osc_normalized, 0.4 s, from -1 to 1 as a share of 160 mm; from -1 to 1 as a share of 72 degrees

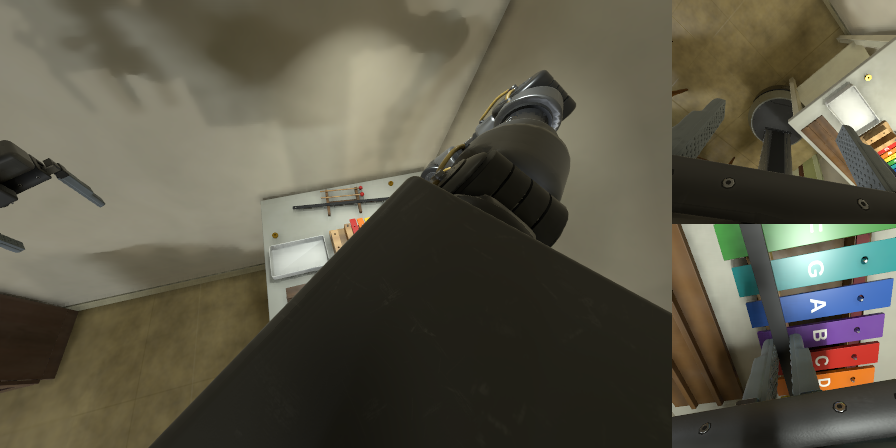R 181 -568 74, 0 0 -100, 85 -52 0, 13. L 589 102 503, 0 0 -100, 0 -100 0, 110. Base. Head -49 57. Camera 96 -53 819, 36 -41 -84, -75 -66 0

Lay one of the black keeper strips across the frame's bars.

[0.003, -0.004, -0.029, 0.000, 0.000, 0.000, 0.84, 0.000, 0.000, 0.000, 0.000, 0.000, 0.000, -1.00, 0.000, 0.000, 0.000, 0.000, 0.000]
